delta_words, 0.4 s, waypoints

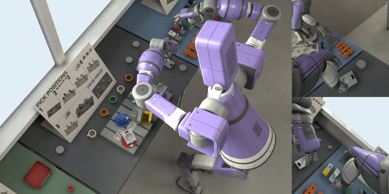R 241 1440 1180, 0 100 0, -93 0 36, 63, tips 15 8 125, 23 86 125, 6 86 126, -10 40 66. L 168 1537 1048, 0 100 -1, -61 0 -79, 63, tips 15 -8 125, 23 -86 125, 7 -86 125, -10 -40 66. Base. Camera 1623, 2 89 46, 100 -2 0

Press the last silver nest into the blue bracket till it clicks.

R near 1 tipaway 0 close 1t500500500i500500500m500501500r500500499 L left 2 down 23 tipaway 0 open 1t500500500i500500500m500499500r500500500 B499500500
